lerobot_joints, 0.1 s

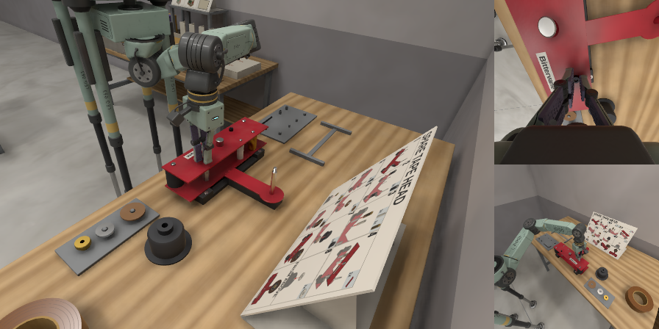R joints -39 111 80 97 68 96 28, 708 -118 110, 0 -1 -100, 100 1 0, 10. Torso joints 571. Base. Camera 1178 -444 522, -56 56 -61, 68 73 5
{"j1.pos": -38.7, "j2.pos": 110.6, "j3.pos": 80.3, "j4.pos": 97.0, "j5.pos": 67.7, "j6.pos": 96.0, "j7.pos": 28.1, "grip.pos": 8, "t1.pos": 571.2, "forward.pos": 0.0, "left.pos": 0.0, "turn_left.pos": 0.0}

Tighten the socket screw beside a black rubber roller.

{"j1.pos": -38.7, "j2.pos": 110.4, "j3.pos": 80.1, "j4.pos": 97.0, "j5.pos": 67.9, "j6.pos": 96.2, "j7.pos": 30.1, "grip.pos": 0, "t1.pos": 571.2, "forward.pos": 0.0, "left.pos": 0.0, "turn_left.pos": 0.0}
